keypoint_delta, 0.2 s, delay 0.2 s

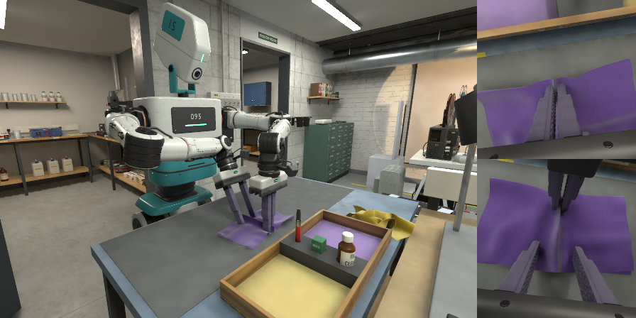R 24 344 710, 34 88 -33, -70 0 -72, 52. L 89 348 653, 0 100 0, -70 0 -72, 5. Base. Camera 364, 0 20 98, 100 1 0

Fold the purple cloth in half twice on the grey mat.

R499503501497500495505500504 L500500500497500496503500503 B500500500
